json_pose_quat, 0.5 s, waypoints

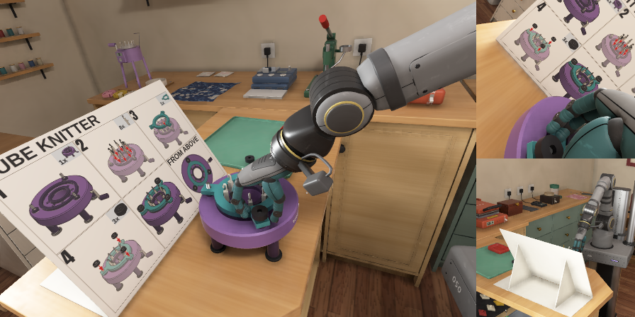R 504 -22 119, 0 0 -100, 98 -19 0, 36, tips 13 15 104, 18 64 105, 4 64 106. Base. Camera 439 299 425, 23 -82 -52, -97 -20 -11
{"arm": {"position": [0.504, -0.022, 0.119], "rotation": [0.000, -0.770, -0.638, -0.001], "gripper": 0.036, "thumb": [0.013, 0.015, 0.104], "index": [0.018, 0.064, 0.105], "middle": [0.004, 0.064, 0.106]}, "base": [0.000, 0.000, 0.000]}

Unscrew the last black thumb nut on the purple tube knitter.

{"arm": {"position": [0.505, -0.023, 0.120], "rotation": [-0.001, -0.780, -0.626, -0.002], "gripper": 0.034, "thumb": [0.013, 0.017, 0.104], "index": [0.018, 0.061, 0.105], "middle": [0.004, 0.061, 0.106]}}
